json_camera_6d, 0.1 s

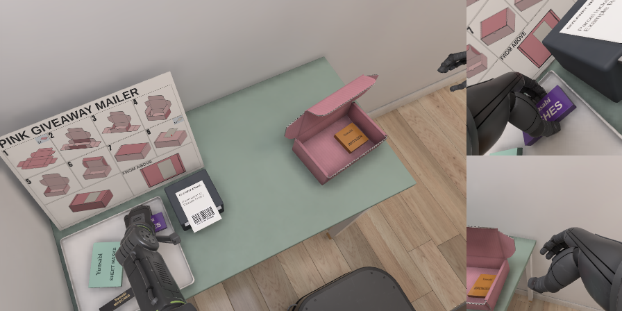R 533 -192 893, -60 45 66, -32 -89 31, 43, tips 13 11 105, 18 66 106, 3 67 106, -10 67 102, -23 68 92. L -219 182 953, 1 41 91, 33 86 -39, 40, tips 13 -12 105, 18 -65 105, 3 -65 105, -11 -64 102, -23 -61 92. Base. Camera 1738, 0 -41 -91
{"right": {"position": [0.533, -0.192, 0.893], "rotation": [-0.733, 0.022, -0.680, -0.319, -0.894, 0.315], "gripper": 0.043, "thumb": [0.013, 0.011, 0.105], "index": [0.018, 0.066, 0.106], "middle": [0.003, 0.067, 0.106], "ring": [-0.010, 0.067, 0.102], "little": [-0.023, 0.068, 0.092]}, "left": {"position": [-0.219, 0.182, 0.953], "rotation": [0.943, -0.305, 0.132, 0.332, 0.858, -0.391], "gripper": 0.040, "thumb": [0.013, -0.012, 0.105], "index": [0.018, -0.065, 0.105], "middle": [0.003, -0.065, 0.105], "ring": [-0.011, -0.064, 0.102], "little": [-0.023, -0.061, 0.092]}, "base": [0.000, 0.000, 0.000]}

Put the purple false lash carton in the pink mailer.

{"right": {"position": [0.533, -0.192, 0.893], "rotation": [-0.733, 0.022, -0.680, -0.319, -0.894, 0.315], "gripper": 0.043, "thumb": [0.013, 0.011, 0.105], "index": [0.018, 0.066, 0.106], "middle": [0.003, 0.067, 0.105], "ring": [-0.010, 0.067, 0.102], "little": [-0.023, 0.068, 0.092]}, "left": {"position": [-0.219, 0.180, 0.948], "rotation": [0.943, -0.305, 0.132, 0.332, 0.858, -0.392], "gripper": 0.025, "thumb": [0.014, -0.034, 0.100], "index": [0.017, -0.052, 0.102], "middle": [0.003, -0.057, 0.103], "ring": [-0.011, -0.062, 0.101], "little": [-0.023, -0.060, 0.092]}, "base": [0.000, 0.000, 0.000]}
